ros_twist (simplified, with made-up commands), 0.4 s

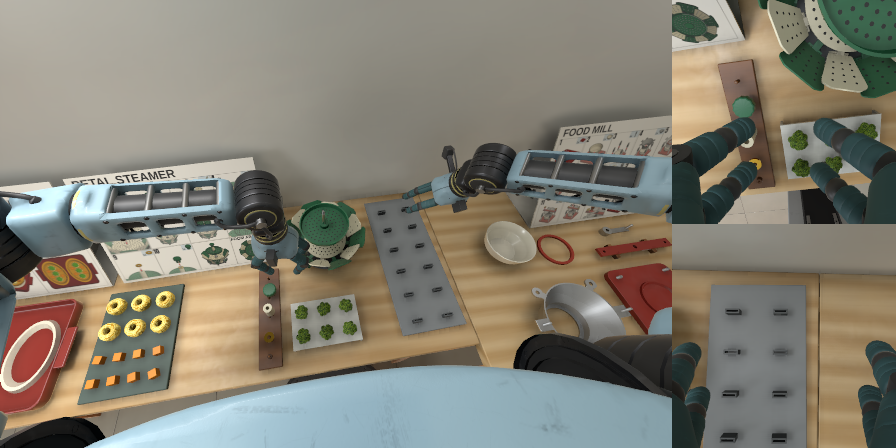R 495 -320 174, 42 2 -91, 4 -100 0, 112, tips 18 -66 131, 19 65 131, -19 65 132, -19 -65 131. L 373 64 180, 1 0 -100, -13 -99 0, 40, tips 19 28 131, 19 -28 131, -19 -28 131, -19 28 131. Base. Head -9 57. Camera 123 -12 702, 53 -8 -84, -15 -99 0

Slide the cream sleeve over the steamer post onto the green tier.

right_twist: {linear: {x: 0.000, y: 0.000, z: 0.000}, angular: {x: 0.00, y: 0.00, z: 0.00}}
right_gripper: {position: 0.112}
right_thumb: {thumb_x: 0.000, thumb_y: 0.000, thumb_z: 0.000}
right_index: {index_x: 0.000, index_y: 0.000, index_z: 0.000}
right_middle: {middle_x: 0.000, middle_y: 0.000, middle_z: 0.000}
right_ring: {ring_x: 0.000, ring_y: 0.000, ring_z: 0.000}
left_twist: {linear: {x: -0.094, y: 0.086, z: -0.115}, angular: {x: 0.00, y: 0.00, z: 0.02}}
left_gripper: {position: 0.040}
left_thumb: {thumb_x: 0.000, thumb_y: 0.000, thumb_z: 0.000}
left_index: {index_x: 0.000, index_y: 0.000, index_z: 0.000}
left_middle: {middle_x: 0.000, middle_y: 0.000, middle_z: 0.000}
left_ring: {ring_x: 0.000, ring_y: 0.000, ring_z: 0.000}
cmd_vel: {linear: {x: 0.000, y: 0.000}, angular: {z: 0.000}}
head: {pan: 0.00, tilt: 0.00}
